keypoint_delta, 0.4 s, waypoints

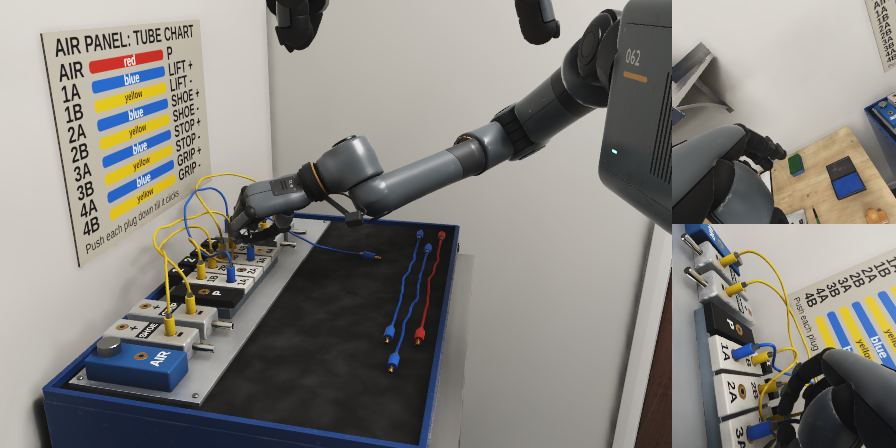R -148 382 944, -48 82 32, -84 -32 -44, 0, tips 16 35 107, 25 57 108, 6 44 71, -13 42 62. L 41 11 321, 0 100 0, 100 0 -1, 96, tips 17 13 122, 29 -106 123, 6 -107 125, -18 -107 121. Base. Camera 453, 0 35 94, 100 0 0

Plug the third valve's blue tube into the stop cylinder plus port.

R521442496547530459537532448t501495501i500506501m500500504r500498505 L501500499
